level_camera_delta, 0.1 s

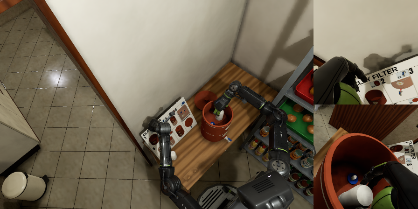R 266 1368 649, 0 100 0, -80 0 -60, 37, tips 13 20 124, 24 73 125, 6 72 125, -10 43 56, -22 42 51. L -150 1276 519, 12 99 7, 80 -5 -60, 30, tips 15 -16 124, 15 -77 125, 7 -44 74, -10 -40 66, -21 -39 59. Base. Camera 1645, -11 88 47, 99 13 0

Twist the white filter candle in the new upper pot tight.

R499500499500503500485t509527493i498488498m499489496r500500500l500500501 L500500500500500500499t500500500i500500500m500500500r500499499l499500500 B500500500
